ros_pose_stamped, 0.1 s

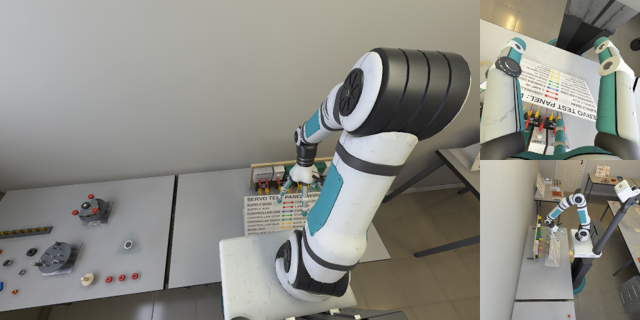R 304 -113 1188, -47 0 -88, 52 81 -28, 158, tips 0 -90 147, 86 -28 147, 53 73 147, -53 73 147, -86 -28 147. Base. Camera 15 176 1875, 59 -9 -80, -14 -99 0
pose: {position: {x: 0.3035, y: -0.1130, z: 1.1881}, orientation: {x: -0.303, y: -0.922, z: 0.074, w: 0.231}}
gripper: {position: 0.1581}
thumb: {thumb_x: 0.0000, thumb_y: -0.0896, thumb_z: 0.1468}
index: {index_x: 0.0856, index_y: -0.0281, index_z: 0.1469}
middle: {middle_x: 0.0527, middle_y: 0.0727, middle_z: 0.1467}
ring: {ring_x: -0.0530, ring_y: 0.0727, ring_z: 0.1469}
little: {little_x: -0.0856, little_y: -0.0277, little_z: 0.1468}
base: {forward: 0.0000, left: 0.0000, turn_left: 0.000}

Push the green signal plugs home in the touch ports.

finished: true
